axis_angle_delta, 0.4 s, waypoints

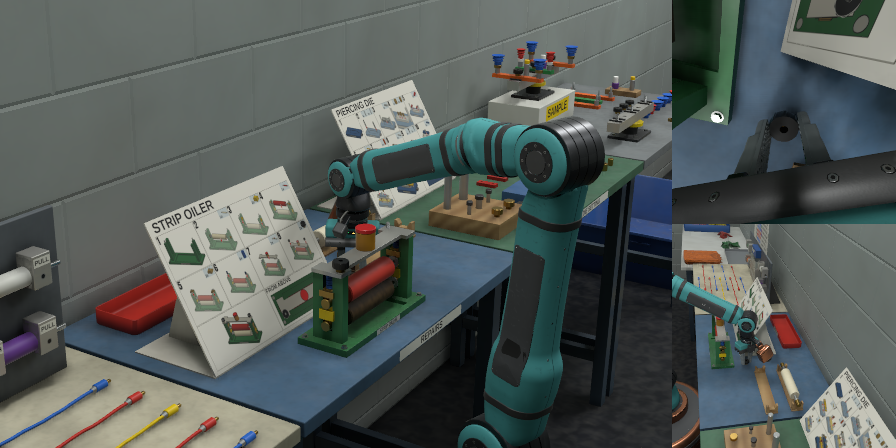R 437 -243 844, 0 0 -100, 98 22 0, 31. Base. Camera -169 1783 1724, 28 -90 -34, -95 -30 0

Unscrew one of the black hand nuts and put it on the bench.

position: 0.0 0.0 -0.5; rotation: 0.25 0.44 -0.86 0.2; gripper: 4.5
